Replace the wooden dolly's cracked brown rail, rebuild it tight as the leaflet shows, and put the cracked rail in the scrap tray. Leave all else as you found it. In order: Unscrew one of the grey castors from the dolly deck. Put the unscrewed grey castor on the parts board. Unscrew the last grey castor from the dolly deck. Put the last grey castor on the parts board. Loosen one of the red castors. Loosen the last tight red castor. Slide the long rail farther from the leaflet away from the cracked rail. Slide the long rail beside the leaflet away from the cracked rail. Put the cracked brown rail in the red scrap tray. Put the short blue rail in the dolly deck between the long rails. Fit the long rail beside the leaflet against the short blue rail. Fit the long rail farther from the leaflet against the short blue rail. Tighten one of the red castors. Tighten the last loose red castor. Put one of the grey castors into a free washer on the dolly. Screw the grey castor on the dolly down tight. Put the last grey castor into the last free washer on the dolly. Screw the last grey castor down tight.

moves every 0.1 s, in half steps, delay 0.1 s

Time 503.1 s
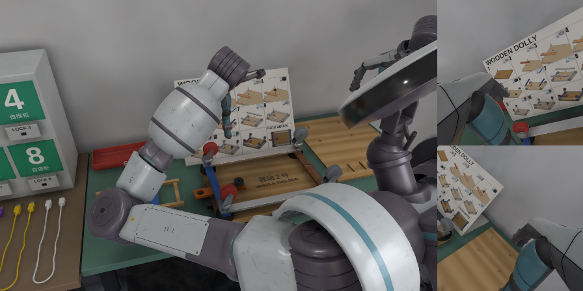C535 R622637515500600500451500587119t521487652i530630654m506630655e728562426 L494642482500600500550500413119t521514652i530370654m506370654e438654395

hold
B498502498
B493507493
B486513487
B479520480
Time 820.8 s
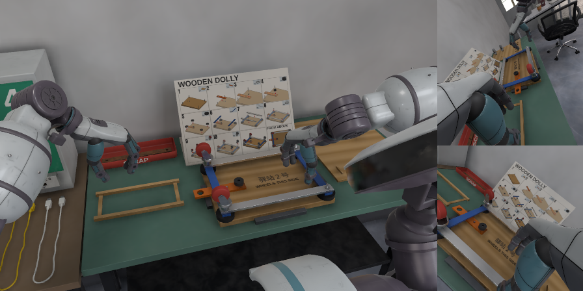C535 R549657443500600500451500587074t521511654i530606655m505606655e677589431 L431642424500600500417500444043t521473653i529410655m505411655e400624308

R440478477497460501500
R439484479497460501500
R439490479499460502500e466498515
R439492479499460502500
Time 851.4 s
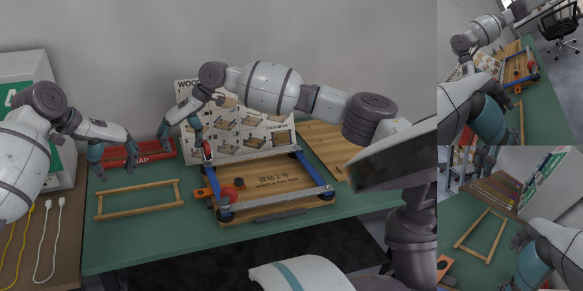C535 R467663485500600500401500484074t521512654i530606654m506606654e593620446 L431642424500600500417500444043t521473653i529410655m505411655e400624308

R512502516
hold
Rt499497500
Rt500497500
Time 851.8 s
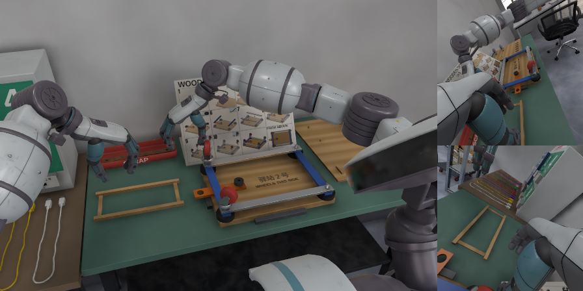C535 R468664487500600500401500484075t520511653i530606654m506606654e593620446 L431642424500600500417500444043t521473653i529410655m505411655e400624308

R500496500t501502500i500498500m500498500
R499482497t501506500i500494500m500495500
R495466494
R499456496t501505500i500495500m500495500
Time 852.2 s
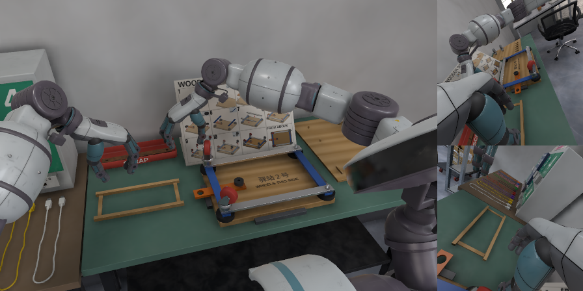C535 R468660487500600500401500484067t521514653i530601654m506602654e593619446 L431642424500600500417500444043t521473653i529410655m505411655e400624308

R507458498500502500500t501504500i500495500m500495500
R523470499500508500500t500504500m500495500
R539482497500512500500t500506500i500496500m500498500e555480511
R547490496500514500500t500500501i500499500m500499500
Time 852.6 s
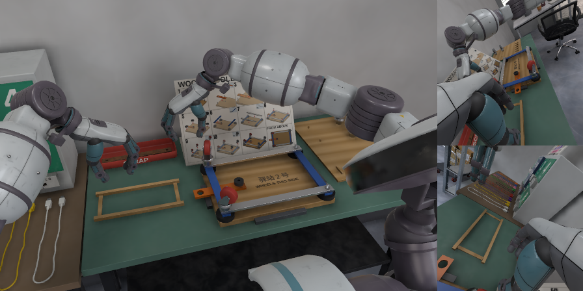C535 R472654486500600500401500488057t521519653i530596654m506597654e598615447 L431642424501600500417501444043t521473653i529410655m505411655e400624308

R550494495500514500500t500501500i500499500m500499500
R546500493498514499500t500499500
R544502495498514499500
R539512497500512500500
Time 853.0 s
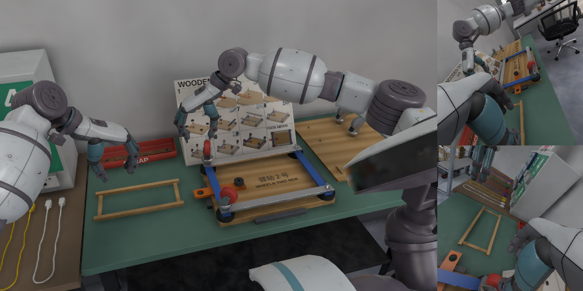C535 R481653485500600500400500499056t521520653i530596654m506596654e611613449 L431642424500600500417501444043t521473653i529410655m505411655e400624308

R530518497500508500500
R518516497
R505506497498502499500e506496500
Ri500501500
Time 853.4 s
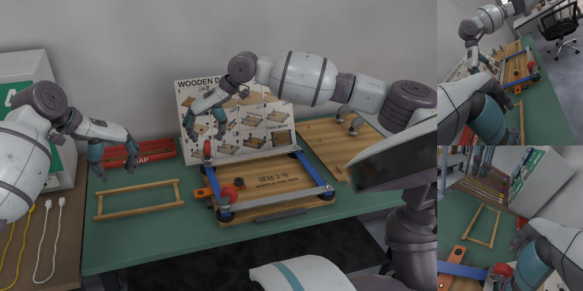C535 R486656485500600500400500502056t521520653i530596654m506596654e617614449 L431642424500600500417500444043t521473653i529410655m505411655e400624308

hold
R500504500t500502500i500499500m500498500
R501512503t500505500i500495500m500495500
R501524503
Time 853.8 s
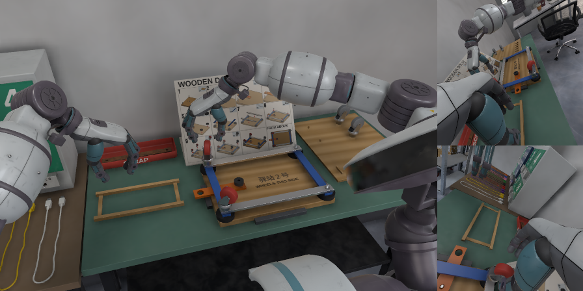C535 R486657484500600500400500503053t521521653i529595654m506594654e617614449 L431642424500600500417500444043t521473653i529410655m505411655e400624308

R500530500500502500500t500503500i500499500m500499500
R500530500t501510499i500494499m500497499
R502528501500502500500t500501500i500499500m500499500
R502528501t500504500i500496500m500497500e508508500
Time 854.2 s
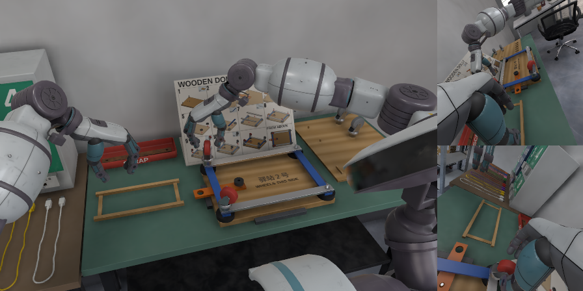C535 R486662485500600500400500504043t522528653i529590654m506591654e617617449 L431642424500600500417500444043t521473653i529410655m505411655e400624308

R500530500500502500500t499496501i500502501m500501501
R500528500m500501500
R500518500
hold
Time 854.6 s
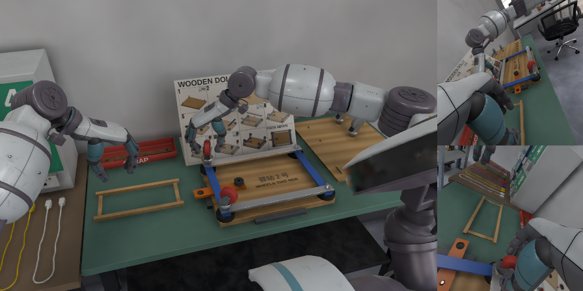C535 R486668485500600500400500505045t521526654i529591655m506591654e618619449 L431642424500600500417500444043t521473653i529410655m505411655e399625308

hold
hold
Rt500505500i500495500m500497500
Rt500506500i500494500m500495500
Rt500506500i500494500
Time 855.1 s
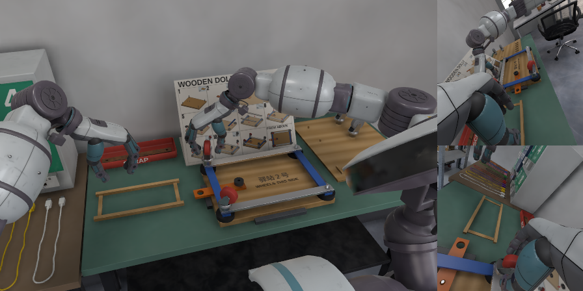C535 R486668485500600500400500505039t521528654i529587655m506589654e618619449 L431642424500600500417500444043t521473653i529410655m505411655e399625308

Rt500505500i500494500m500495501
Rt500505500i500494500m500495501
Rt500505500i500494500m500495500
Rt500505499i500499499m500494499
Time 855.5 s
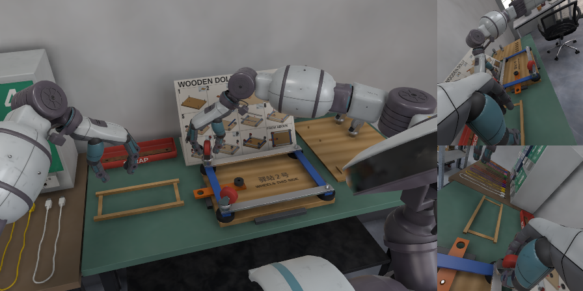C535 R486668485500600500400500505029t521534654i529582655m506584655e618619449 L431642424500600500417500444043t521473653i529410655m505411655e399625308

Rt500505499m500494499
Rt500502500m500499500
Rt501509498i500490498m500497499
Rt502519494i500483496m500493497
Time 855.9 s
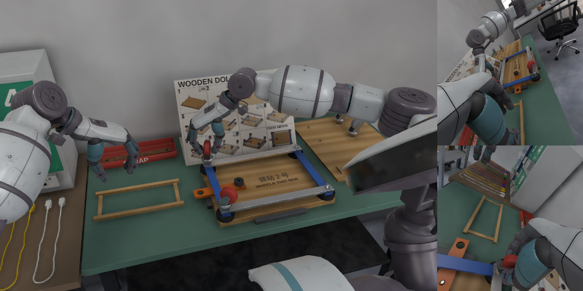C535 R486668485500600500400500505024t522537653i529582654m506582655e618619449 L431642424500600500417500444043t521473653i529410655m505411655e399625308

R500500500500502500500t502523492i500481495m500491496
Rt502524491i500481494m501491496
Rt502526491i499481494m501491496
hold
hold
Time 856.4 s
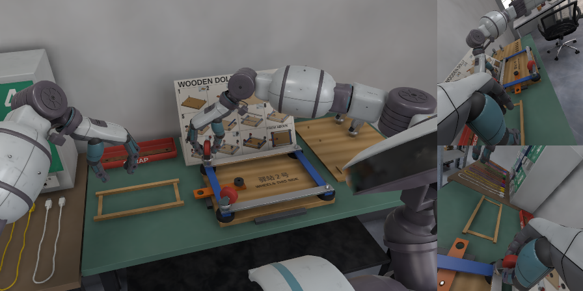C535 R486668485500600499400500506021t521538653i529580654m506580654e618619449 L431642424500600500417500444043t521473653i529410655m505411655e399625308

R502498501500514500500
R502498501500530500500
R502500501502538501500
R502500501502538501500e513464498
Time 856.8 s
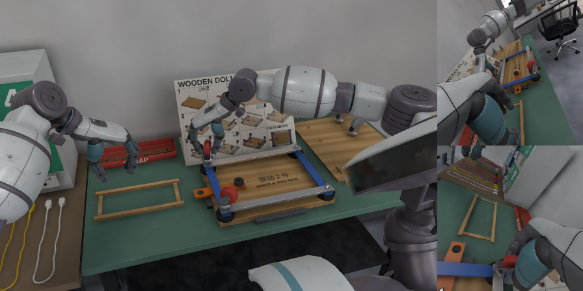C535 R486668484500600499402500519021t521538653i529579654m506580654e619618449 L431642424500600500417500444043t521473653i529410655m505411655e399625308

R502500501502538501500
R502498501500538500500
R502498501500538500500
R502498501500538500500e495466496
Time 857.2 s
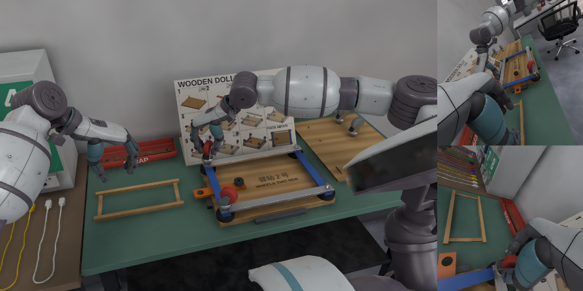C535 R486668484500600499412500547021t521538653i529579654m506580654e622610449 L431642424500600500417500444043t521473653i529410655m505411655e400625308

R502498501503538499500
R502498501503538499500
R501498498500538500500
R501498498500538500500
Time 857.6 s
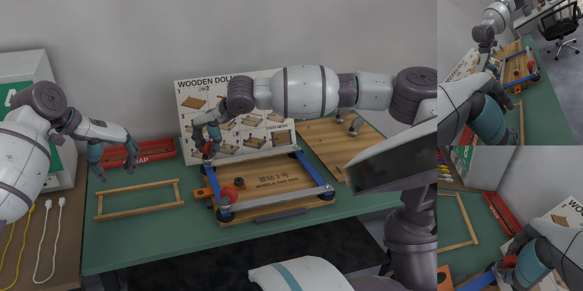C535 R486668484499600500428500569021t520538653i529579654m506581654e620605448 L431642424500600500417500444043t521473653i529410655m505411655e399625308

R501498498501538498500e478480495
R503498499503538499500t505526491i500482494
R503498499503538499500e475476494
R503498499500538500500
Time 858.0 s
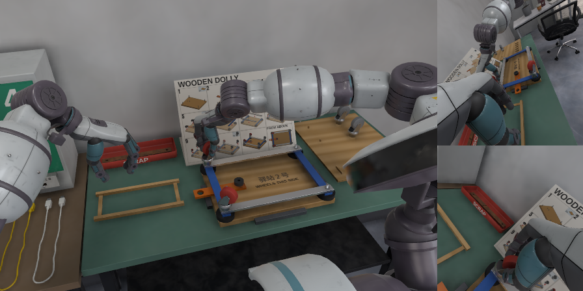C535 R486668484499600500446500584021t520538653i530579654m506581654e617602447 L431642424500600500417500444043t521473653i529410655m505411655e400624308

R500498500500538500500
R501498498501538498500
R501498498501538498500e463484493
R501498498501538498500
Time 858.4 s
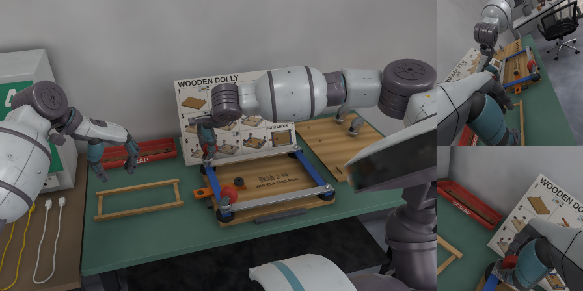C535 R486668484499600500473500596021t519538653i530578654m506581654e609599446 L431642424500600500417500444043t521473653i529410655m505411655e400624308

R501498498501538498500
R503498499501538498500t508526491
R501498498501534498500e465490491
R501500498501530498500
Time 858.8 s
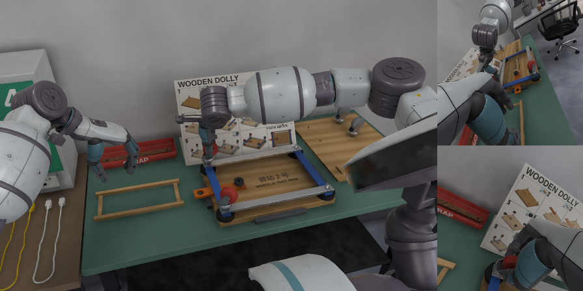C535 R486668483499600500498500600021t519538653i530578654m506581654e602598445 L431642424500600500417500444043t521473653i529410655m505411655e400624308

R501498498501526498500
R501498498500526500500
R499498497500526500500
R499498497501528498500t510526491
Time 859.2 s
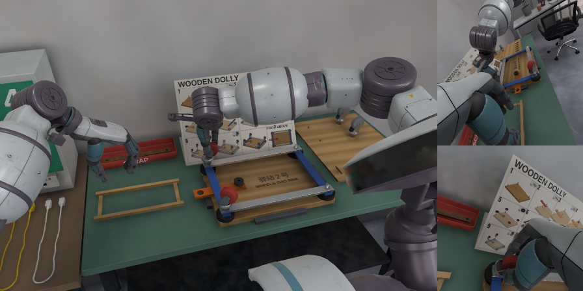C535 R486668483499600500516500599021t518538653i530578654m506581654e597598444 L431642424500600500417500444043t521473653i529410655m505411655e400624308

R499498497501528498500
R499498497501526498500e471496491
R499498497500526500500
R499498497500528500500t512526491m500490496
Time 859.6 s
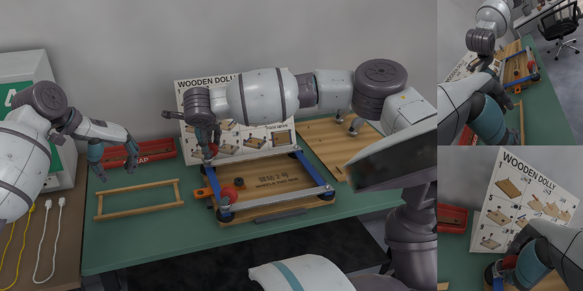C535 R486668483499600500534500594021t518538653i530578654m506581654e591598443 L431642424500600500417500444043t521473653i529410655m505411655e400623308

R499498497498528499500
R499498497499528497500
R499498497501528498500
R499498497501528498500e468500490
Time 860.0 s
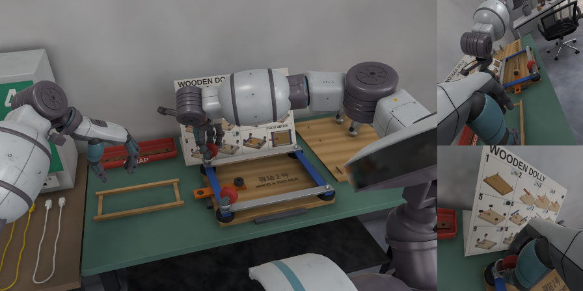C535 R486668483500600500551500586021t518538652i530578654m506582654e586600441 L431642424500600500417500444043t521473653i529410655m505411655e400624308

R499498497500528500500t514527490m500489496
R499498497500526500500
R499498497500518500500
hold
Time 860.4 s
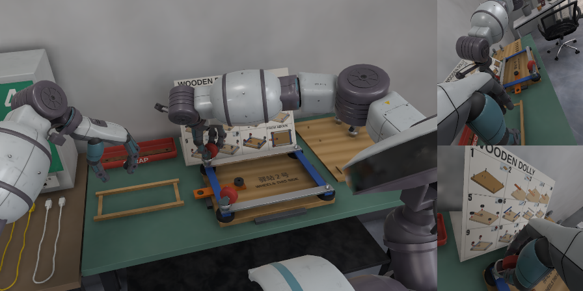C535 R486668483500600500563500578021t518538652i530578654m506582654e582600440 L431642424500600500417500444043t521473653i529410655m505411655e400625308

hold
Rt512520494i499488496m500492497
Rt504507499i500496499m500497499
Rt500499500i500501500m500501500
hold
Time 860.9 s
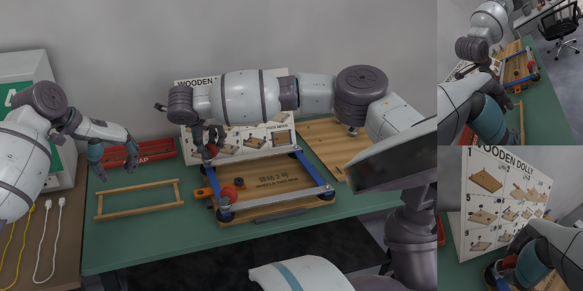C535 R486668483500600501564500577023t517537653i531579654m506583654e581600440 L431642424500600500417500444043t521473653i529410655m505411655e400625308

Rt501499500i500501500
Rm500500499
Rt501497500i500502500m500502500
R500500500t502492500i499507500m500506500
Rt503488500i499512499m500510499
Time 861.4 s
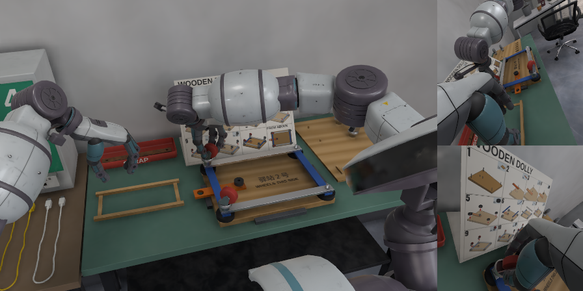C535 R486668483500600500564500577028t518535653i531581655m506586654e580601440 L431642424500600500417500444043t521473653i529410655m505411655e400625308

Rt502488501i499513500m500512500
Rt502488500i500511500m500511500
Rt501492500m500506500
Rm500502500
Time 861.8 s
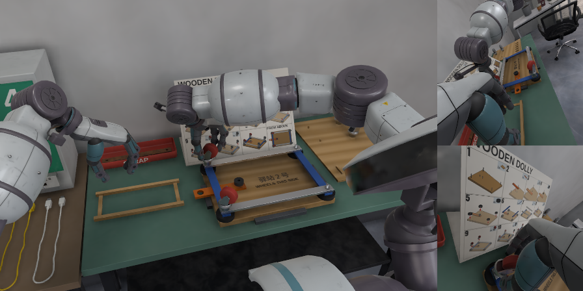C535 R486668483500600500564500577056t521521653i530596654m506599654e580601440 L431642424500600500417500444043t521473653i529410655m505411655e400625308

Rm500499500
Ri500501500
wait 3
R500498500
R500484500
